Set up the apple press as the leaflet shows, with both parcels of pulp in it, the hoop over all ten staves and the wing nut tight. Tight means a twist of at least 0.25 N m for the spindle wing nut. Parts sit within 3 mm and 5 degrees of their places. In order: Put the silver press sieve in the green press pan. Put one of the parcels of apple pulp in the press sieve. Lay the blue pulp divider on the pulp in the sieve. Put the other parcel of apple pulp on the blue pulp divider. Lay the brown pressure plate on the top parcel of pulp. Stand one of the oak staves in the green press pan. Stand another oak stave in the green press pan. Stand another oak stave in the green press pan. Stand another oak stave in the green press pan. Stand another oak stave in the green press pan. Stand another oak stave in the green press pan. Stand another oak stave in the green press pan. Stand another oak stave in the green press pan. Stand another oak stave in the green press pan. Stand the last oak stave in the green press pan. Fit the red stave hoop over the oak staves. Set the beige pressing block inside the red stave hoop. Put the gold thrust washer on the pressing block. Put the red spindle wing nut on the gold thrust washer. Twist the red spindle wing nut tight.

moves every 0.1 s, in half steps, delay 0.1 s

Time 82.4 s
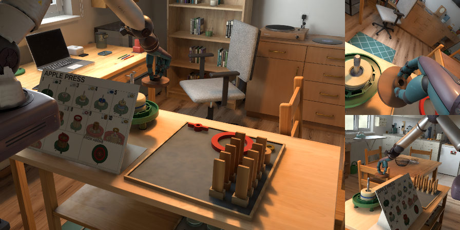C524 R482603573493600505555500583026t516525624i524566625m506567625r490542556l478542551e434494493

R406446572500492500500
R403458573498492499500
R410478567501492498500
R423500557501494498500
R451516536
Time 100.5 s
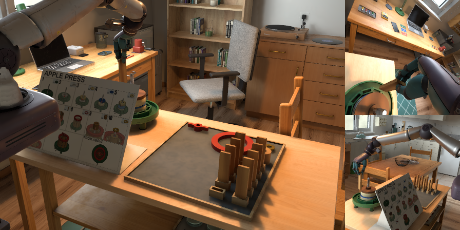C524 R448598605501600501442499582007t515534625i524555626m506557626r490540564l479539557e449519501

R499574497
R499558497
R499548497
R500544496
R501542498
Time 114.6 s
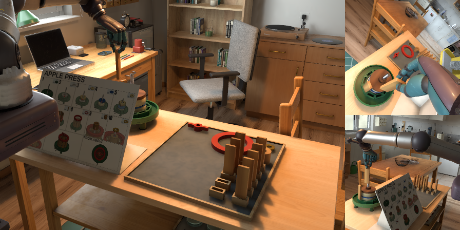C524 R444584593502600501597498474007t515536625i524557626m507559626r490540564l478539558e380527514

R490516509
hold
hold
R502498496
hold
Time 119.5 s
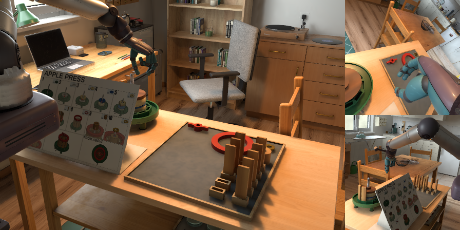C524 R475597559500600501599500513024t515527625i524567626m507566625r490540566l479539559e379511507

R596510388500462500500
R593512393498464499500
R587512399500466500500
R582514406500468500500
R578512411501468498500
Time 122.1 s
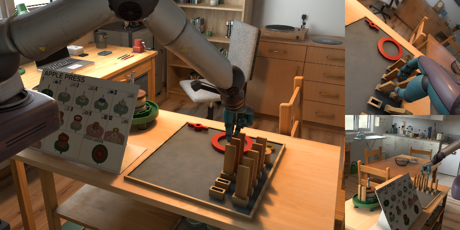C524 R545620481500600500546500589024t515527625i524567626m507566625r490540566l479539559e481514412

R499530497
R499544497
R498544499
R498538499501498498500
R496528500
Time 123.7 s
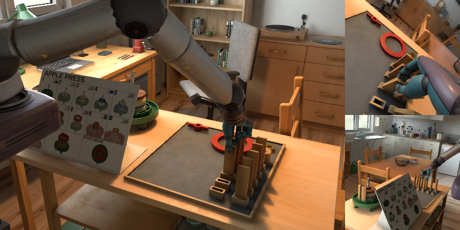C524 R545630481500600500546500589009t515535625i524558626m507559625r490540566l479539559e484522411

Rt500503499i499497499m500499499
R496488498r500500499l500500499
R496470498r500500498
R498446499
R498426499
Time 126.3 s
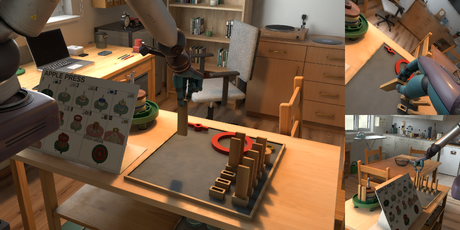C524 R509601503500600500545500589007t515535625i524556626m507558625r490540564l479539558e464486426

R461466611500488500500
R458464619500488500500
R456462623500486500500
R454462622500486500500
R456462623500486500500
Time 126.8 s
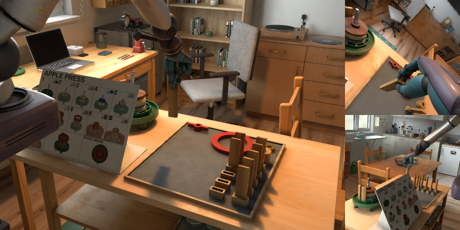C524 R502595524500600500538500593007t515535625i524556626m507558625r490540564l479539558e461484442

R454462622500486500500
R454462622500486500500
R454462622501486498500
R454464622501486498500
R453466621501486498500
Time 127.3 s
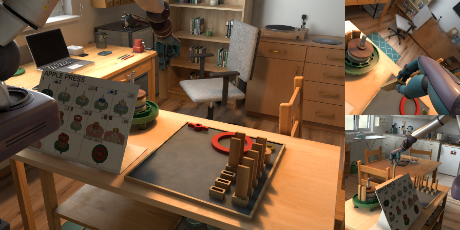C524 R492587552500600499527501596007t515535625i524556626m507558625r490540564l479539558e455484459

R450468622500486500500
R448468621502486501500
R444472620500486500500
R441476618500484500500
R435480616500484500500
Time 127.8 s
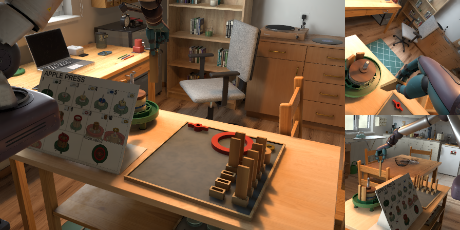C524 R483582575500600499518501598007t515535625i524556626m507558625r490540564l479539558e451489475

R430488612502484501500
R421500604503482499500
R413512596501482498500
R414522584500484500500
R423528568500486500500
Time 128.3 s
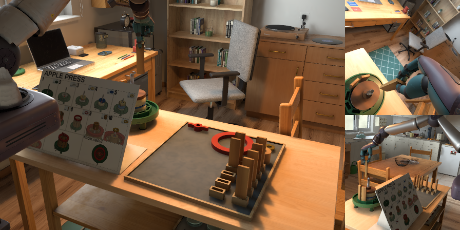C524 R466581601500600499504501600007t515535625i524556626m507558625r490540564l479539558e446500491

R447530545502490501500
R469528522
R488518508
hold
hold
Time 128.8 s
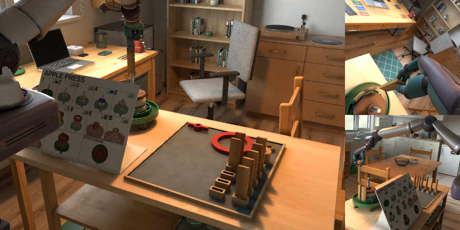C524 R457586609500600499499501600007t515535625i524556626m507558625r490540564l479539558e442507498

hold
hold
hold
R502498494
R503498493
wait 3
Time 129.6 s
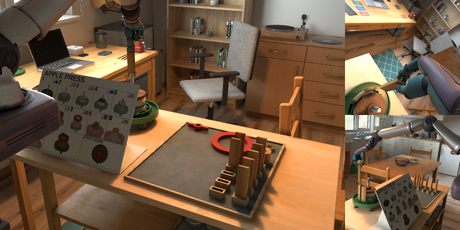C524 R457587608500600499499501600007t515535625i524556626m507558625r490540564l479539558e442507498

R503510499
R504524500500502500500
R504552500
R503574499
R501592498
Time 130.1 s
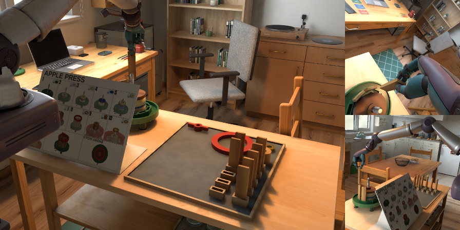C524 R458592608500600499500501600007t515535625i524556626m507558625r490540564l479539558e443509499

R501600498
R502590496
R502574496
R500558496
R499548497
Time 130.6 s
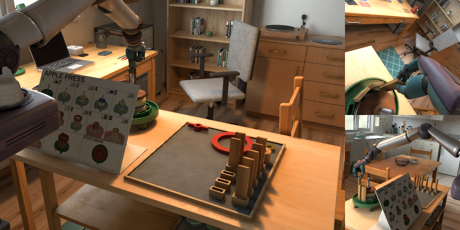C524 R458610609500600499500501600007t515535625i524556626m507558625r490540564l479539558e445519503

R499544497
R501542498
R502536496
R500530496
R499518497
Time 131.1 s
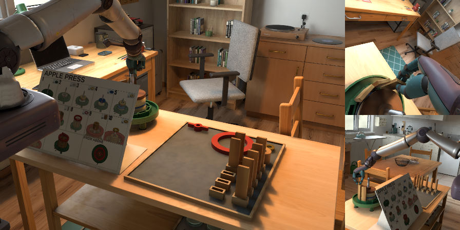C524 R458620608500600499500501600007t515535625i524556626m507558625r490540564l479539558e445525505

hold
R501502498
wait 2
Rt501502500i500499500
Rt499500500i500501500m500500501
Rt500498500i500502500m500502500
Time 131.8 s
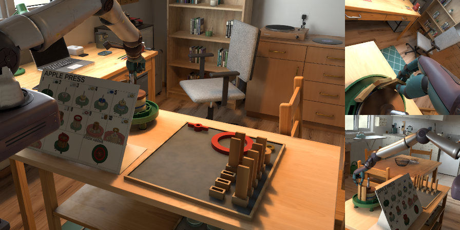C524 R458621609500600499500501600007t515534625i524556626m507558625r490540564l479539558e446526505

Rt500496500i500504500m500505500
Rt500491500i500510500m500509500
Rt500494500m500507500r500500501l500500501
hold
hold
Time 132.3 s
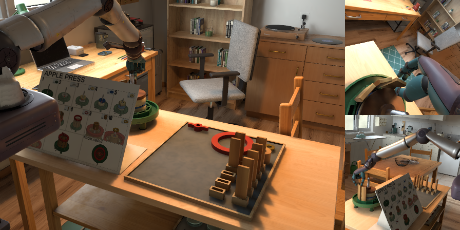C524 R458622609500600499500501600024t514527625i524566626m507566625r490540565l479539559e446526505

Rt501500499i500500499r500500501
hold
R499486497
R499466497
R508438490
R524414478500502500500
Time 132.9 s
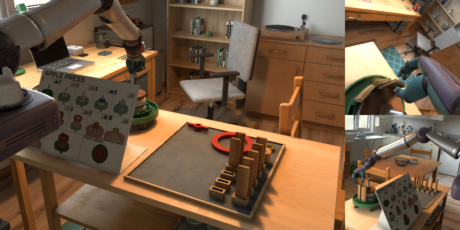C524 R458619609500600499500501600025t515527624i524566625m507567625r490540566l479539559e445525505

R549408460500506500500
R574420440500510500500
R591440425500512500500
R603456417500512500500
R607468414500512500500
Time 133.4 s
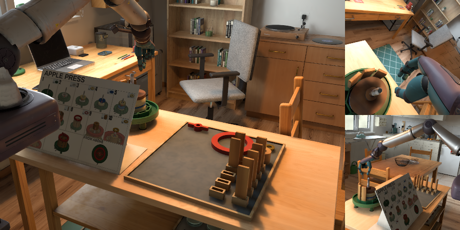C524 R470603599500600500505500600025t515527624i524566625m507567625r490540566l479539559e450512496

R609476413500514500500
R608480410500514500500
R605486407500514500500
R603490402500514500500
R600496398500514500500
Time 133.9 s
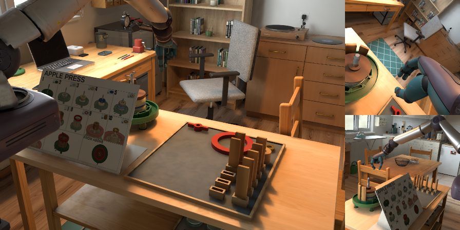C524 R493599581500600500515500599025t515527624i524566625m507567625r490540566l479539559e460505483

R595500394499514502500
R591502393500512500500
R586508390500512500500
R583512387500512500500
R579516386500512500500
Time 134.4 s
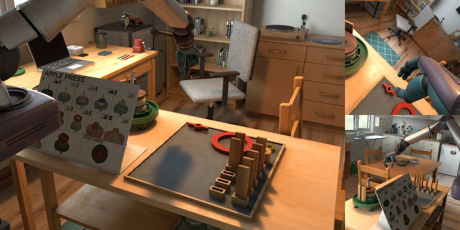C524 R512599559500600500524500597025t515527624i524566625m507567625r490540566l479539559e468503468

R576520382500512500500
R573524381500512500500
R566528380500512500500
R564530379500512500500
R561532378500512500500
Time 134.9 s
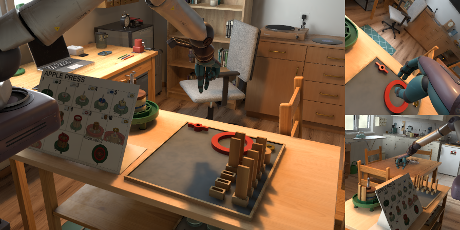C524 R528604535500600500533500595025t515527624i524566625m507567625r490540566l479539559e475504452

R561530378500512500500
R559532377500510500500
R559534377500510500500
R561534378500510500500
R557534383500510500500
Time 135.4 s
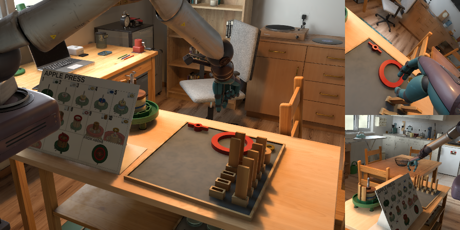C524 R541611510500600500540500592025t515527624i524566625m507567625r490540566l479539559e480508435

R552536394500510500500
R539536416500508500500
R524534447
R511526474
hold
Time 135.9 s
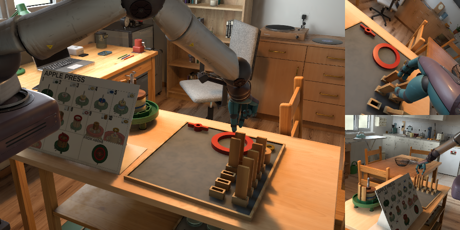C524 R551619492500600500545500589025t515527624i524566625m507567625r490540566l479539559e483515423

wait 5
R496498500
hold
hold
R496498500
hold
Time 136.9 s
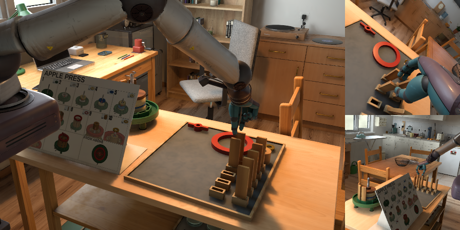C524 R551620492500600500545500589025t515527624i524566625m507567625r490540566l479539559e484517423

hold
R496514498
R498530499498500499500
R498544499
R498546499
R498538499
